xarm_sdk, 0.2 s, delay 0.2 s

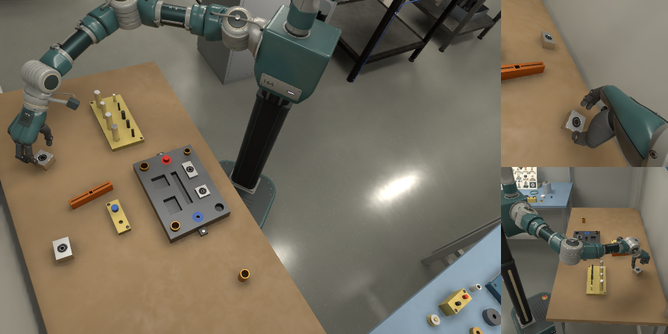R 552 -535 70, 0 1 -100, 100 2 0, 54, tips 15 12 125, 23 81 126, 7 81 126, -10 40 66, -21 39 59. Base. Camera 934 80 980, -58 -4 -81, -37 91 21
arm.set_servo_cartesian([551.9, -535.5, 70.4, 179.9, -0.4, 91.3])
arm.set_gripper_position(476)
arm.move_thumb(15.0, 12.4, 124.6)
arm.move_index(23.5, 81.0, 125.7)
arm.move_middle(6.5, 81.4, 125.7)
arm.move_ring(-9.9, 40.4, 65.9)
arm.move_little(-21.4, 38.7, 59.5)
base.move(0.0, 0.0, 0.0)

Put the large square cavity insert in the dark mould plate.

arm.set_servo_cartesian([551.1, -540.9, 56.8, 179.9, -0.3, 91.3])
arm.move_thumb(15.0, 12.5, 124.7)
arm.move_index(23.5, 81.2, 125.7)
arm.move_middle(6.5, 81.5, 125.7)
arm.move_ring(-9.9, 40.4, 66.0)
arm.move_little(-21.2, 38.6, 59.4)
